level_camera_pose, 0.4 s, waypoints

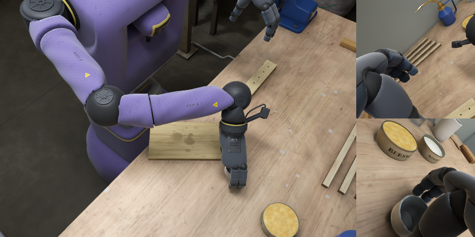R 151 701 325, 1 100 1, -3 1 -100, 78, tips 17 -6 105, 26 87 106, 7 87 106. L 181 456 591, 0 100 0, -78 0 63, 83, tips 17 11 104, 26 -92 107, 7 -92 107. Camera 729, 1 82 57, 100 -1 0
R538675331501600501497501400078t500500500i500500500m500500500 L545614398500600500422500563083t500500500i500500500m500500500

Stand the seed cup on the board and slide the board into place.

R538675331501600501498501400052t500513500i500486500m500486500
